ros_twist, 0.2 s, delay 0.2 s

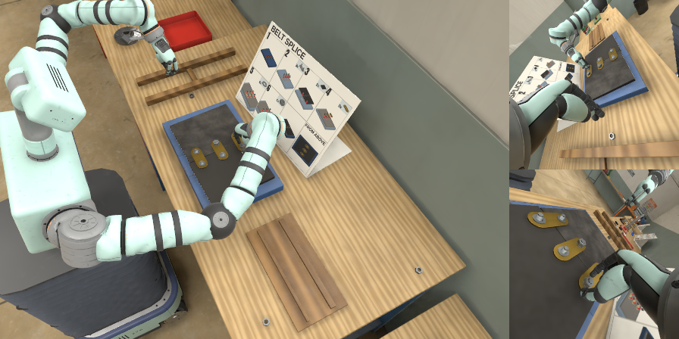R 589 -34 908, -1 3 -100, -22 98 3, 15, tips 13 20 105, 13 59 105, 5 37 63. L 470 271 1004, -1 1 -100, -42 91 1, 0, tips 12 -49 99, 17 -33 102, 4 -36 102. Base. Camera 290 -717 1887, 25 50 -83, 90 -44 0

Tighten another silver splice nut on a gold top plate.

right_twist: {linear: {x: 0.000, y: 0.000, z: 0.000}, angular: {x: 0.00, y: 0.00, z: 0.00}}
right_gripper: {position: 0.005}
right_thumb: {thumb_x: 0.000, thumb_y: 0.010, thumb_z: 0.000}
right_index: {index_x: 0.000, index_y: -0.017, index_z: 0.000}
right_middle: {middle_x: 0.000, middle_y: 0.000, middle_z: 0.000}
left_twist: {linear: {x: 0.000, y: 0.000, z: 0.000}, angular: {x: 0.00, y: 0.00, z: 0.00}}
left_gripper: {position: 0.000}
left_thumb: {thumb_x: 0.000, thumb_y: 0.000, thumb_z: 0.000}
left_index: {index_x: 0.000, index_y: 0.000, index_z: 0.000}
left_middle: {middle_x: 0.000, middle_y: 0.000, middle_z: 0.000}
cmd_vel: {linear: {x: 0.000, y: 0.000}, angular: {z: 0.00}}
